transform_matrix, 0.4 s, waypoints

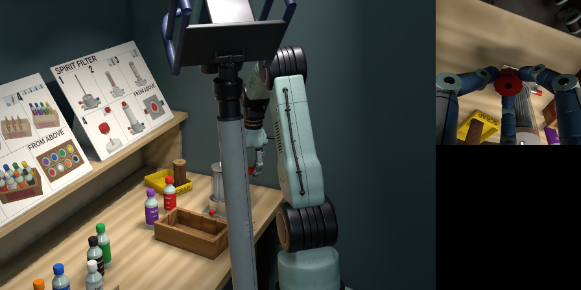R 419 -160 143, 0 0 -100, -37 93 0, 28, tips 0 -22 146, 18 11 146, -19 11 146. Base. Camera -851 728 871, 79 -47 -38, -52 -86 -1
matrix: -0.928 -0.374 0.001 0.419 -0.374 0.928 0.001 -0.160 -0.001 0.001 -1.000 0.143; gripper: 0.028; thumb: 0.000 -0.022 0.146; index: 0.018 0.011 0.146; middle: -0.019 0.011 0.146
base: 0.000 0.000 0.000

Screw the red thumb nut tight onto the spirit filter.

matrix: -0.661 -0.750 -0.007 0.438 -0.750 0.661 0.002 -0.122 0.003 0.007 -1.000 0.202; gripper: 0.013; thumb: 0.000 -0.007 0.139; index: 0.001 -0.002 0.136; middle: 0.001 0.000 0.135
